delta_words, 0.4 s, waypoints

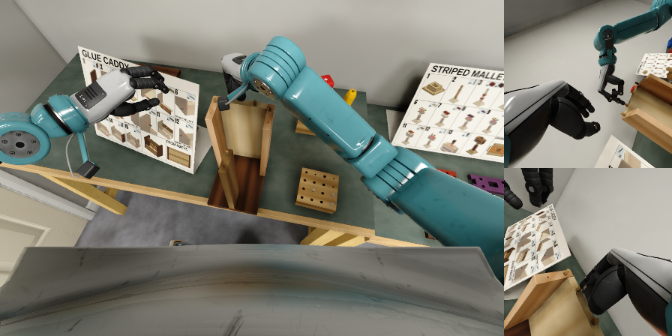R -48 387 410, -16 97 19, -39 -24 89, 0, tips 21 45 80, 17 48 124, 6 44 74. L -193 326 342, 42 65 64, -62 72 -33, 21, tips 15 -29 124, 21 -65 126, 4 -65 126. Base. Head 0 62. Camera 1478, 0 88 47, 100 0 0

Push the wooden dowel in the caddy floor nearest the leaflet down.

R down 10 near 1 tipaway 0t500500500i500499500m500500500 L down 1 away 1 tipaway 0 open 1t500500500i500500500m500500500 B500500500
